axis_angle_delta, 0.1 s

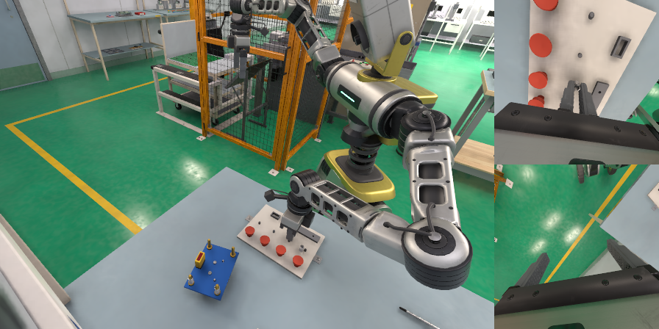R 377 -317 359, 0 0 -100, 0 100 0, 110. L 303 202 32, 0 0 -100, -71 -70 0, 10. Base. Camera 565 616 647, -20 -76 -61, -98 21 6

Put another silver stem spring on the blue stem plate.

right position: 0.0 0.0 0.0
left position: 0.0 0.0 0.6; rotation: 0.44 -0.82 0.37 0.1; gripper: 0.0
base: 0.0 0.0 0.0
